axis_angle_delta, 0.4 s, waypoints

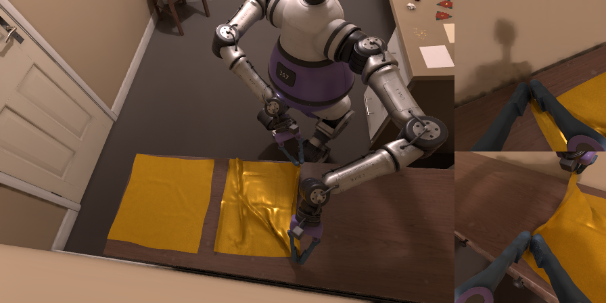R 426 342 869, 25 83 -50, 91 -38 -18, 1. L 651 569 873, 66 45 -59, 56 -83 0, 1. Camera 753 577 1688, -17 -47 -87, -79 59 -17

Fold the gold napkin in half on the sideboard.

right position: -2.5 2.4 -3.5; rotation: 0.51 -0.15 0.85 3.9; gripper: 0.0
left position: -2.5 2.6 -3.6; rotation: -0.31 0.49 0.82 5.7; gripper: 0.0
